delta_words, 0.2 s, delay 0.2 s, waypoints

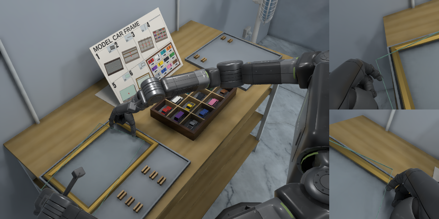R -174 824 711, -13 95 -27, -89 1 45, 55, tips 10 -1 124, 12 94 125, 6 44 72, -10 40 65, -22 39 59. L -321 823 416, 13 95 27, 90 0 -44, 55, tips 12 1 124, 13 -95 125, 6 -44 74, -10 -40 66, -22 -39 60. Base. Camera 868, -1 71 71, 100 1 0

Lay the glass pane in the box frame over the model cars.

R left 2 up 8 near 6 tipaway 0 close 1t506500500i503500500m500500500r500500501l501500500 L right 2 up 8 away 6 cw 1 close 2t504500500i502502500m500500499r500500499l500499500 B500499500
